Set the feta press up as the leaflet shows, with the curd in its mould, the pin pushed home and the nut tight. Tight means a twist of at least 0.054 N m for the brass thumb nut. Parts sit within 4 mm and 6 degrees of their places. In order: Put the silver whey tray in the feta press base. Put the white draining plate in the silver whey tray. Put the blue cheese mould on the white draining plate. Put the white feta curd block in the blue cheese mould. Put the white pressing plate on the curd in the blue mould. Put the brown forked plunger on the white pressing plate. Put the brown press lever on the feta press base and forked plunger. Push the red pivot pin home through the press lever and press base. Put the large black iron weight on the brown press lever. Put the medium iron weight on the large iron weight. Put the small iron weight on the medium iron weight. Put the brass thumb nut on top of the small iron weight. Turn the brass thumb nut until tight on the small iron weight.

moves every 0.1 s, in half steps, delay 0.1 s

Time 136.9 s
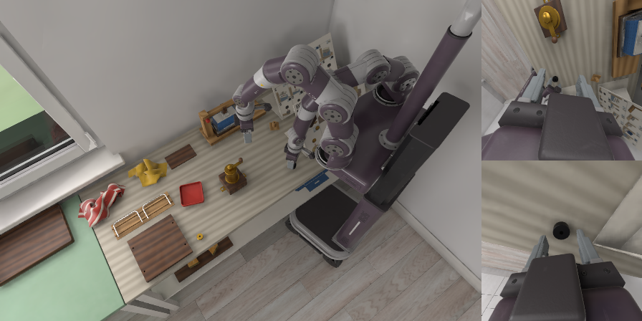C560 R537829434501600501543499590058e559706440 L485761431500600500492500600062e527653411

hold
hold
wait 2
L504498501
hold
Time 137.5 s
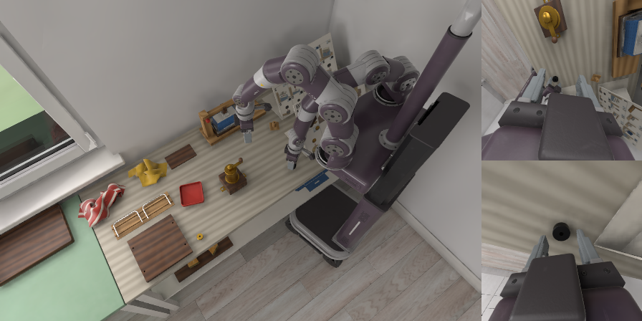C560 R537830434500600500543500590058e558706440 L485761432500600500492500600062e527653411

L504498501
hold
hold
R501520501
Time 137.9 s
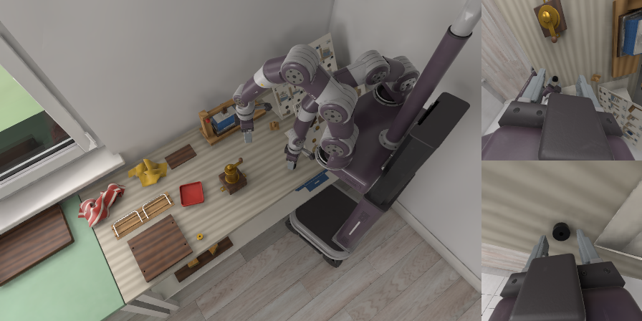C560 R537830434500600500543500590058e558706440 L485762432500600500492500600062e527653411

R500540500
R500534500
R500518500
hold
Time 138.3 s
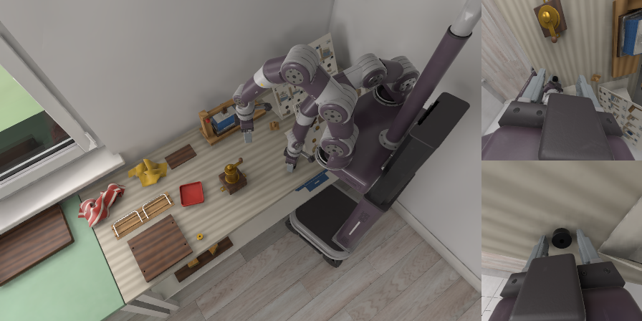C560 R537836434501600500543500590058e558712440 L485762432500600500492500600062e527653411

R503500500
hold
R503500500499500501467
hold
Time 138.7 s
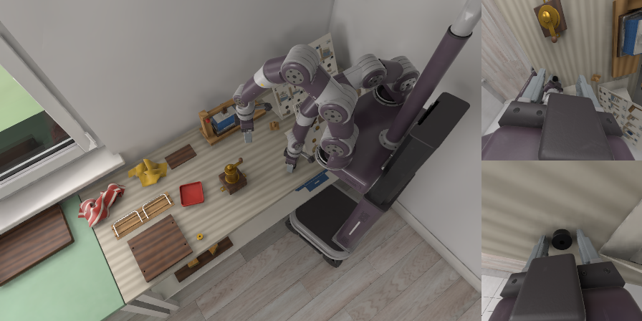C560 R537837434500600500543500590056e558713440 L485761432500600500492500600062e527653411

R503498500
hold
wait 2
R501492499
R501470499
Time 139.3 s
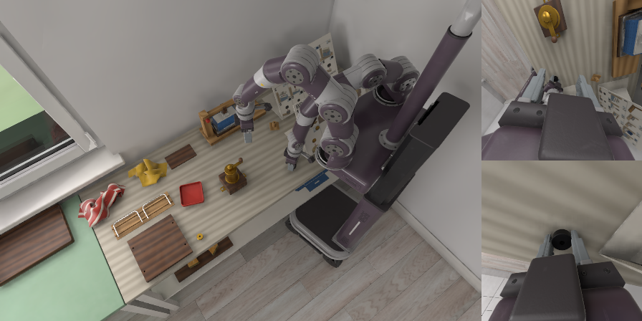C560 R537837434500600500543500590037e558713440 L485762432500600500492500600062e527653411

R501452499
R501464499
R503486500
hold
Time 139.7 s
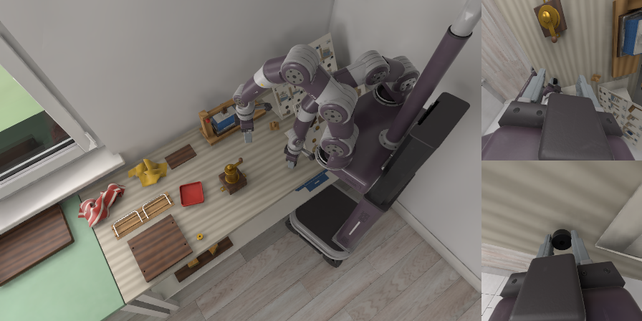C560 R537830434500600500543500590037e558707440 L485761432500600500492500600062e527653411

hold
R501480499
R501460499
R503456500
R504464501
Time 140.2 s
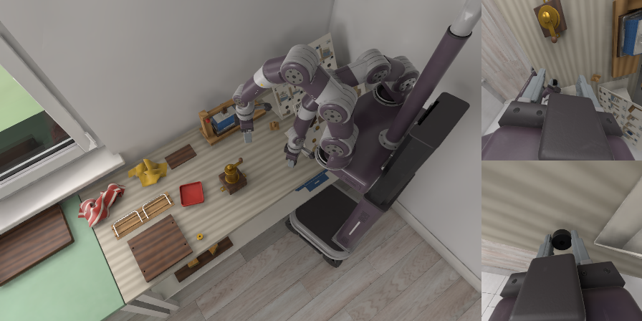C560 R536826434500600499543501590037e559703440 L485762432500600500492500600062e527653411

R504478501
hold
hold
hold
hold
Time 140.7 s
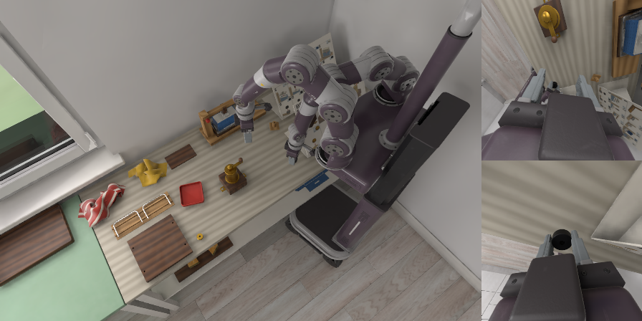C560 R537821434500600500543500590037e560698441 L485762432500600500492500600062e527653411

B504501500
B514504500
R499498501 B528509500
B541514500
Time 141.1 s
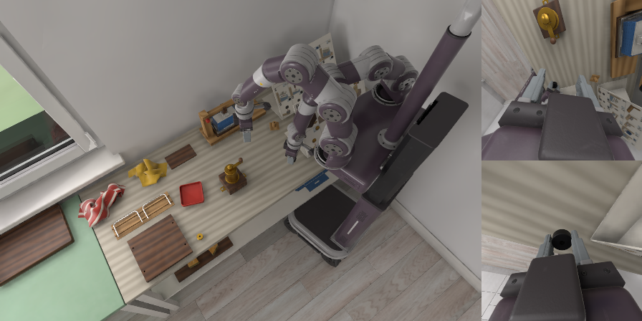C560 R534821435499600500543500590037e558698442 L483761433499600500492500600062e525653413

B550517499
B554517499
B552517500
R508496500501500501500 B546515500
